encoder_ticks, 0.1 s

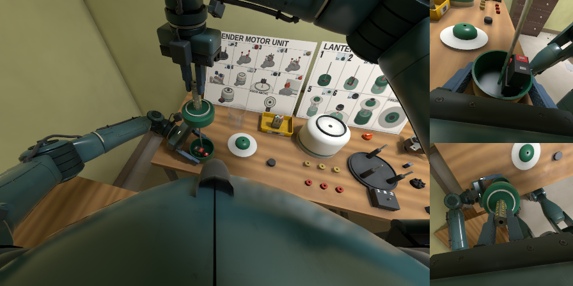R joints 101 6 -83 83 -80 99 -78, 434 47 310, 0 0 -100, -41 -91 0, 20. L joints 51 27 -78 57 135 -75 71, 434 47 27, -38 -84 -38, -91 41 0, 91. Torso joints 414. Base. Head 0 55. Camera 101 0 551, 57 0 -82, 0 -100 0
3192,2111,1099,2987,1134,3172,1163,20,2627,2356,1166,2702,3588,1198,2852,91,414,0,0,2048,2048,2673

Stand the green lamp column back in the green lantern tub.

3176,2113,1088,2999,1120,3156,1170,14,2627,2356,1166,2702,3588,1198,2853,82,414,0,0,2048,2047,2673
